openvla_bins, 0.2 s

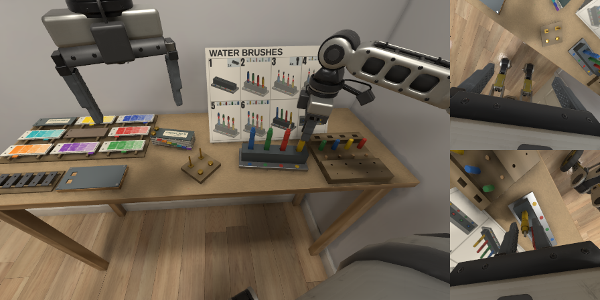R 223 -48 510, 0 71 71, -33 67 -66, 27. L -135 -71 291, 0 71 71, 91 -29 29, 110. Camera 447, 0 -71 -71

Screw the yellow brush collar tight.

128 128 127 128 134 134 65 128 128 128 128 128 128 255
